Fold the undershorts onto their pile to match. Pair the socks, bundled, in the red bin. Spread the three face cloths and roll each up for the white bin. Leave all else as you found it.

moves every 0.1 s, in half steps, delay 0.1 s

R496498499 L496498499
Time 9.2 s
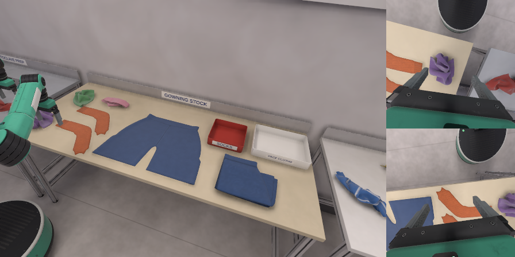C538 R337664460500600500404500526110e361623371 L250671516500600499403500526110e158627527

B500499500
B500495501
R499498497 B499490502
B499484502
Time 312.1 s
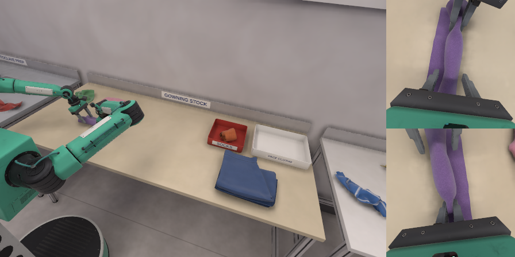C538 R372720526477592532531476592013e443633445 L341717534536593498468510406058e238640502

L499516497
L499512497500500500497
L501508498503500499500
L501504498505500498494
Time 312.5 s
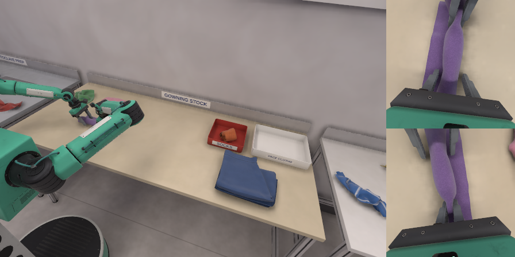C538 R372720526477592532531476592013e443633445 L341721534536593498468510406055e238642502

L501500498507500498486
L500498500508498496500
L500498500510500497490
L500498500510500497490
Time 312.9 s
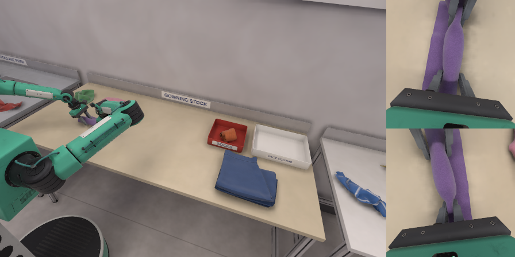C538 R373720526477592532531476592013e443633445 L341722534538593502468515406041e237642502

L501498498510500497493
L501498498510500497500
L500498500510500497492e501490498
L500498500510500497500
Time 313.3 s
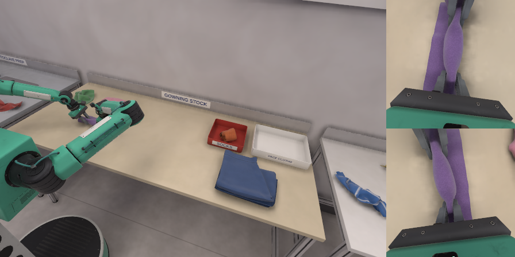C538 R372720526477592532531476592013e443634445 L341721535540591509469523408017e236640501

L501500498510500497493
L500500500510500497500
L500500500508500496496
L500500500501500498500
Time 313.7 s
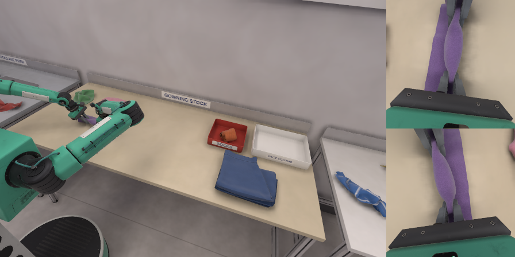C538 R372720526477592532531476592013e443634445 L341721535542589515469530410012e235639500

L500500500495500502496
L500500500495500502500
hold
hold
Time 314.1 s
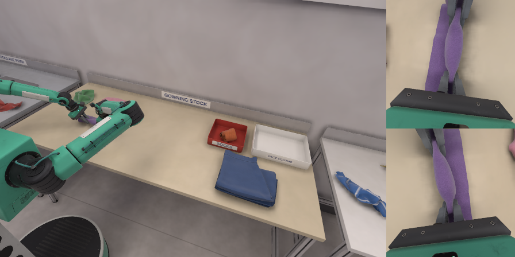C538 R373720526477592532531476592013e443634445 L341721535542590513469528409012e235639501

R501500492490500505497 L499498497487500506500
R502498488477500511496 L498496495473500509500
R503498486472500513500 L500496494468500512500
R503498486472500513504 L500496494468500512500
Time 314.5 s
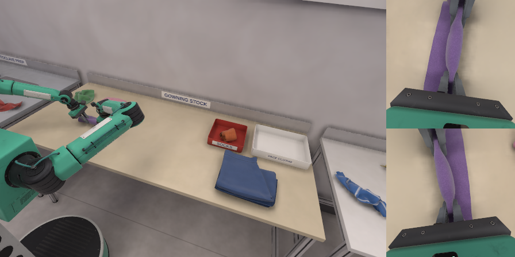C538 R373720525473593525532484594012e444636445 L341721535539592504468518407012e237640501

R501498485470500512500 L498494493468500512500
R500496487470500512500 L496494492468500512500
R500496489471500510500 L496496492469500510500
R500498489471500510500 L496496492471500510500
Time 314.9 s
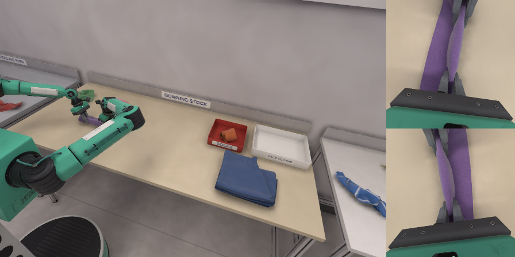C538 R373719523464593505532507594011e443642446 L341720534531593483468493406011e243644503

R499498491471498510500 L496498492471500510500
R498498493471498510500 L496496494471500510500
R500496494471500509500 L496498494471500510500
R498496493471500509500 L496498494472500511500
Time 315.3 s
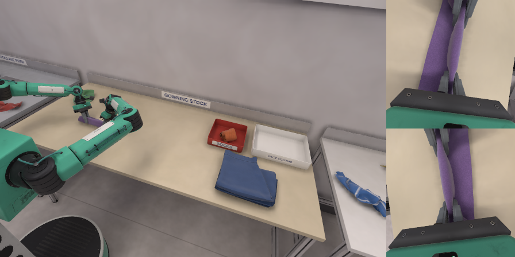C538 R372719522457589485530530591011e440648450 L341720533525589462469470410011e250648505

R500494494471500509500 L496496494472502511500
R501496492471500509500 L496496494471502510500e556524504
R501496492469500510500 L496496492471500510500
R500496494469500510500 L496496492470500512500
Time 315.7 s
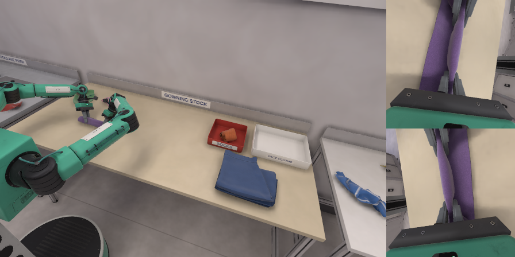C538 R372719521451581467528550582011e434653454 L340719532519581444472450418011e259652506

R498496493469498510500 L496498494468500512500
R499498491469498510500 L496498494468500512500
R501498492467500509500 L496498494468502512500
R500498494469500510500 L496498494470502512500
